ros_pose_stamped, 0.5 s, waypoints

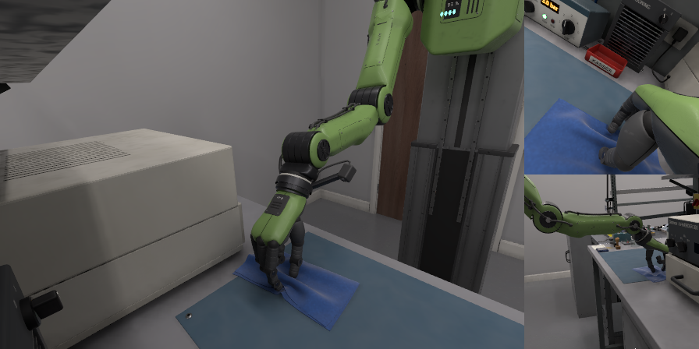R 657 -64 878, 3 12 -99, 100 4 4, 13, tips 16 28 123, 16 67 125, 6 43 71, -10 41 62. Camera 915 188 1182, -63 -71 -32, -73 68 -7
pose: {position: {x: 0.6570, y: -0.0640, z: 0.8777}, orientation: {x: -0.690, y: -0.722, z: -0.054, w: 0.029}}
gripper: {position: 0.0126}
thumb: {thumb_x: 0.0155, thumb_y: 0.0276, thumb_z: 0.1235}
index: {index_x: 0.0159, index_y: 0.0672, index_z: 0.1246}
middle: {middle_x: 0.0063, middle_y: 0.0434, middle_z: 0.0706}
ring: {ring_x: -0.0103, ring_y: 0.0409, ring_z: 0.0624}

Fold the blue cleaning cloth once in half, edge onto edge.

pose: {position: {x: 0.6532, y: -0.0645, z: 0.8771}, orientation: {x: -0.689, y: -0.722, z: -0.057, w: 0.024}}
gripper: {position: 0.0043}
thumb: {thumb_x: 0.0155, thumb_y: 0.0326, thumb_z: 0.1232}
index: {index_x: 0.0159, index_y: 0.0615, index_z: 0.1241}
middle: {middle_x: 0.0062, middle_y: 0.0434, middle_z: 0.0656}
ring: {ring_x: -0.0104, ring_y: 0.0421, ring_z: 0.0575}
